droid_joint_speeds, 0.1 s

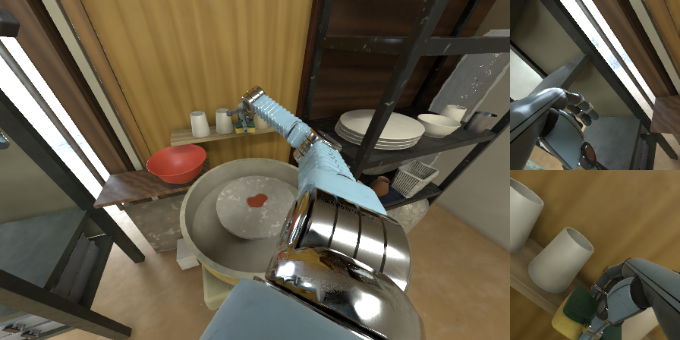R joints 13 74 13 69 38 -58 31, 478 -747 240, 4 -11 -99, 66 -75 11, 51, tips 16 51 128, 25 119 127, 6 119 127, -11 117 122, -28 118 106. L joints 126 31 -88 76 -99 75 -105, 599 -101 453, 0 0 -100, -100 0 0, 108, tips 16 -23 126, 25 -155 127, 6 -155 127, -11 -156 122, -28 -156 103. Torso joints 456. Camera 70 -77 580, 36 -70 -62, -89 -46 0

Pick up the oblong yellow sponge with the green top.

[-0.08, 0.01, 0.06, 0.09, 0.00, -0.04, 0.04, 0.68, 0.001, 0.012, 0.000, 0.000, 0.000, 0.000, 0.000, -0.010, 0.003, 0.000, -0.016, 0.001, 0.000, 0.000, 0.000, 0.00, 0.01, 0.00, 0.01, 0.00, 0.00, 0.01, 0.00, 0.000, 0.000, 0.000, 0.000, 0.000, 0.000, 0.000, 0.000, 0.000, 0.000, 0.000, 0.000, 0.000, 0.000, 0.000, 0.000]
